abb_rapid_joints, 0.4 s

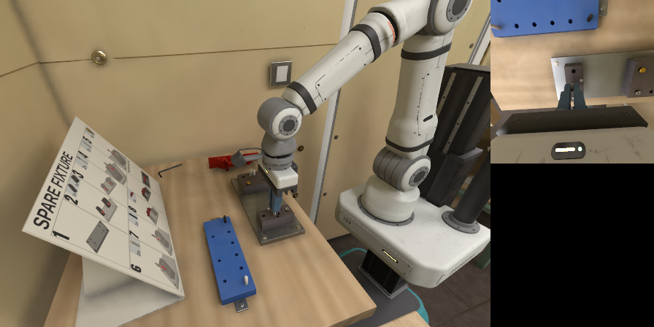R joints 6 7 118 0 55 2, 465 -45 77, 0 0 -100, -15 -99 0, 5. Torso joints 399. Camera 722 318 473, -38 -76 -53, -89 46 -2
MoveAbsJ [6.4,6.7,118.4,-0.1,55.2,2.1], vmax, fine, tool0;
g_MoveTo 5.3;
Set_torso [399.4];

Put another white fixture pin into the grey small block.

MoveAbsJ [6.4,7.7,119.4,-0.1,53.2,2.1], vmax, fine, tool0;
g_MoveTo 0.0;
